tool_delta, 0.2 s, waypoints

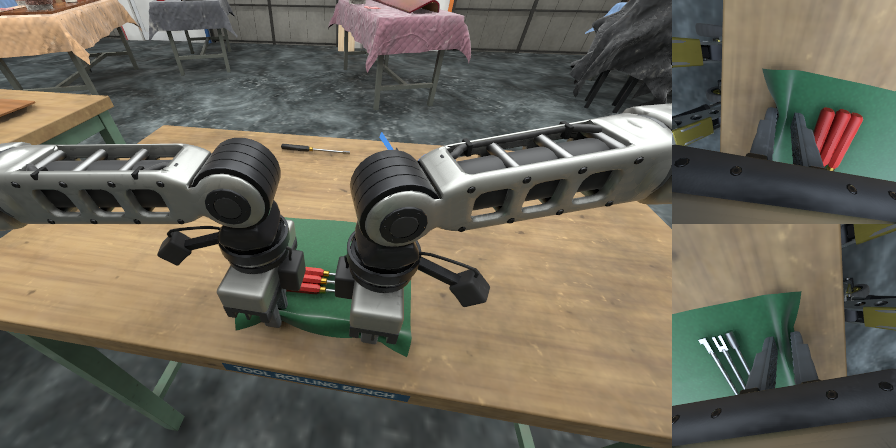R 45 349 183, 0 100 0, -17 0 -99, 17. L -82 349 205, 0 100 1, 17 -1 99, 18. Base. Camera 1212, 0 68 73, 100 0 0

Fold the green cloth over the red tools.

R501497501500500500498 L500502502501500500498 B500500500
